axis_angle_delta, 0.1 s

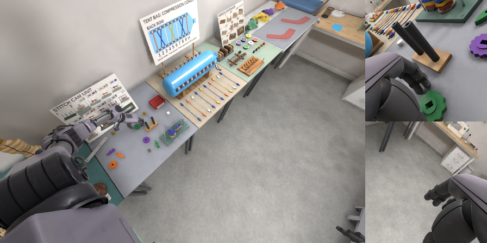R 455 -425 329, 0 0 -100, 100 0 0, 96, tips 15 -12 123, 26 105 124, 5 106 125, -16 106 122, -40 102 103. L 278 595 15, 0 0 -100, -92 40 0, 57, tips 15 -11 125, 24 -83 125, 5 -83 125, -11 -40 66, -27 -38 60. Base. Head 45 62. Camera 205 45 916, 33 33 -88, 71 -71 0

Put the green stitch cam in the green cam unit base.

right position: 0.0 0.0 0.0
left position: 0.0 0.0 0.0; rotation: 0.38 0.84 0.39 0.1; gripper: 4.7; thumb: 0.0 -0.5 0.0; index: -0.1 0.5 0.0; middle: 0.0 0.5 0.0; ring: 0.0 0.0 -0.1; little: 0.0 0.0 0.0
base: 0.0 0.0 0.0
head: 0.1 -0.2
